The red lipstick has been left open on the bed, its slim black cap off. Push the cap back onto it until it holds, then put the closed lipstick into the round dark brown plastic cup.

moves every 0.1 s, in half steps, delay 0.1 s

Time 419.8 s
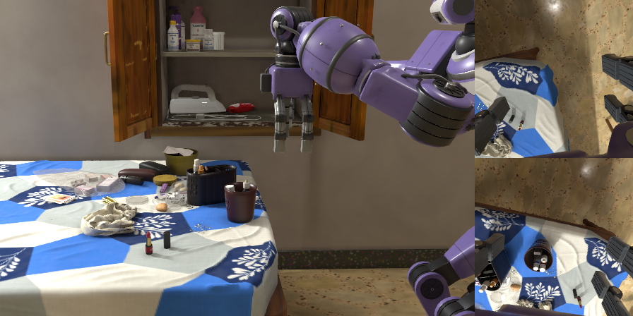C515 R542575648500600500504500400128e595541708 L526563525500600500505500400128e583536473

hold
R500506500 L500506500
R500520500e498518500 L498520500e498520499
R500538500e496536501 L498538500e495538497
R498550500500500498500e497544503 L498552500500500498500e495546495
R498550500e497542503 L498550500e496544493
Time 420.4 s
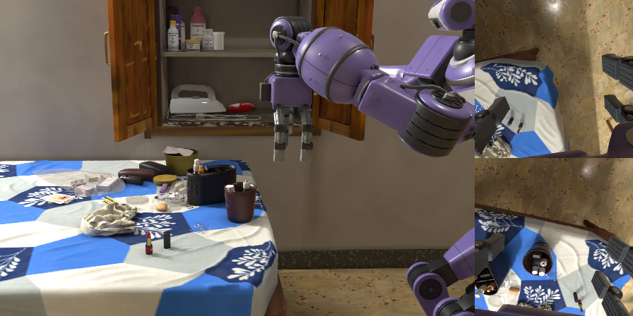C515 R542581648500600500504500400128e595545708 L526569525500600500505500400128e583541473

R500548500e497542503 L500546500e496544493
R500540500e495540503 L501540498e496542493
R500538500e495540503 L500538500e494542493
R500534500e493540504 L500536500e492540494
R500522500500500502500e492536502 L502522500e493534496
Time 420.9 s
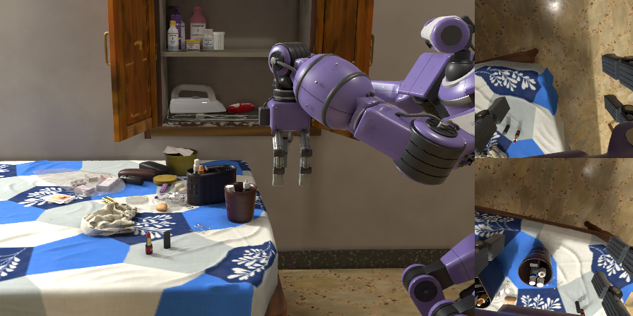C515 R542593648501600500504500400128e594557709 L526581525500600500505500400128e581553471

R502506500 L502504500500500502500
hold
L500498500500500500500
L500504500
hold
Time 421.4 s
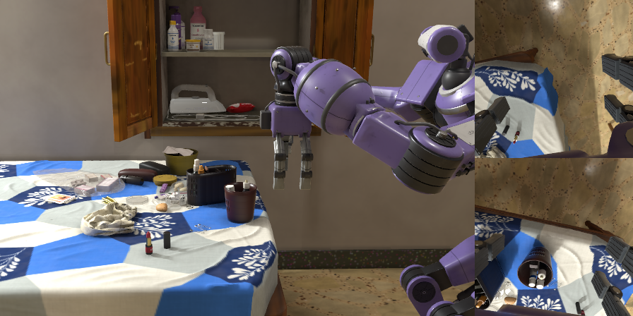C515 R543595648500600500504500400128e593561710 L526582524500600500505500400128e580557471

L497504505500500500460
L487506514500502502460e493492506
L470512528500506506460e486480512
L450518546499510511500e477472522
L435522560500514515460e469472533
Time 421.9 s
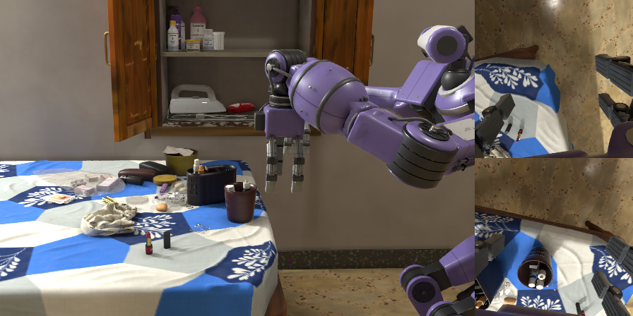C515 R543595648500600500504500400128e593561710 L522584529497600500502500400108e579555472

L427524568500518516460e463488542
L425526571501520518460
L423528571502522522460
L421528572500522525460
L421526572500524525460
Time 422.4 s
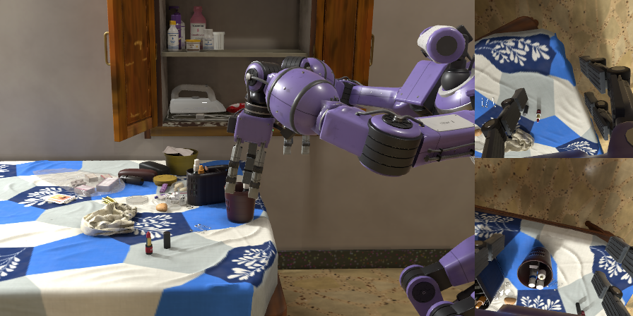C515 R543595648500600500504500400128e593561709 L502591548482598502484498401076e568553485

L422528574500524525468
L424528573501524527500
L424526573499526527500
L423526571499526527500
L421526572501526527500
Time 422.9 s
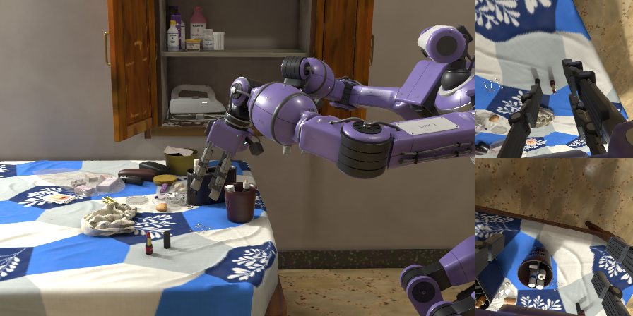C515 R543595648500600500504500400128e593561709 L481599568462592507462491408035e560559500

L421528572500524525500
L424528573500524525500
L426534573500522525500
L430544565502520522500
L440562557501520520500
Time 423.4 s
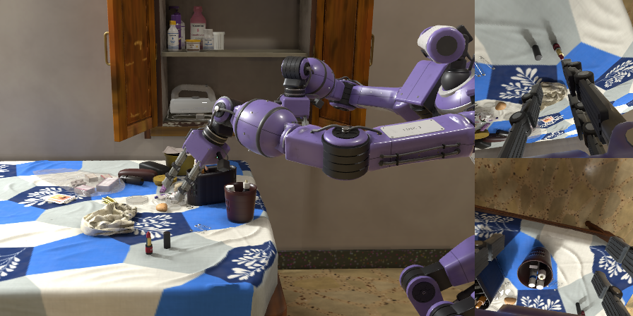C515 R543595648500600500504500400128e593561709 L460607587446582517445482418036e555565517

L452576545501518518500
L470582528500514516500
L483578515501510512500
L493568506e506532509
L499554502
